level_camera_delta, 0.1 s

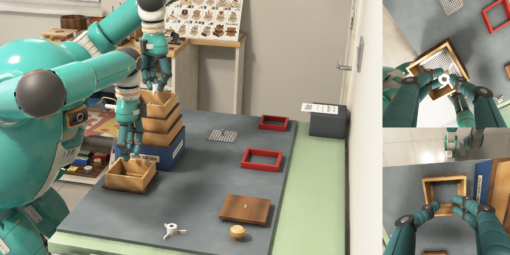R -149 590 1275, 0 100 0, 26 0 96, 22, tips 0 -20 145, 12 19 147, -12 19 147. L -86 460 1426, 5 100 5, 66 0 -75, 10, tips 0 13 145, 12 -13 146, -12 -15 146. Base. Camera 688, 0 38 93, 100 -1 0

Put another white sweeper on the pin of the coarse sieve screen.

R500505499500499500500t500500501i500501500m500500500 L482514502500494501490t500487494i500511495m500510496
